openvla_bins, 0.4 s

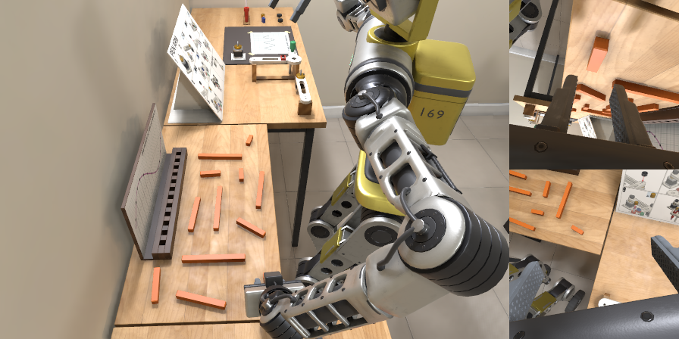R 84 -463 1054, -51 78 37, -47 -61 63, 110. L 29 244 777, -8 3 100, -99 7 -8, 34. Base. Camera 769, 0 -72 -69

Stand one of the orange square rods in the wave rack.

128 128 128 128 128 128 255 129 138 139 128 129 127 80 128 128 128
